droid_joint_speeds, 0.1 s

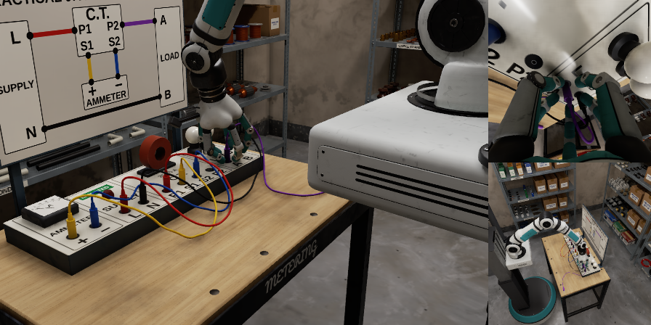R joints 7 48 97 -32 36 108, 614 -145 863, 1 -31 -95, 2 -95 31, 42, tips 0 -27 147, 26 -8 146, 16 22 146, -19 27 147, -26 -8 146. Torso joints 738. Base. Camera -137 677 1267, 61 -71 -36, -76 -65 -1

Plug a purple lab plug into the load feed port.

[0.00, 0.00, 0.00, 0.00, 0.00, 0.00, 0.72, 0.000, 0.000, 0.000, 0.000, 0.000, 0.000, 0.000, 0.000, 0.000, 0.004, -0.015, 0.002, 0.000, 0.000, 0.000, 0.000, 0.000, 0.000, 0.00]
